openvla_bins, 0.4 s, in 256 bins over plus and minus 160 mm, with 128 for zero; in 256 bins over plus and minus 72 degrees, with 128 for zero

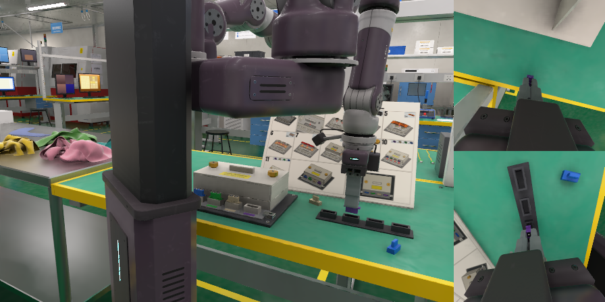R 284 113 717, -1 98 21, -46 18 -87, 8. L 305 25 1181, -2 98 21, -93 -9 35, 5. Base. Camera 308, 2 -98 -21

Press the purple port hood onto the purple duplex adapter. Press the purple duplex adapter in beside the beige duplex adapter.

105 106 99 128 128 128 0 53 96 140 128 117 126 0 128 128 128
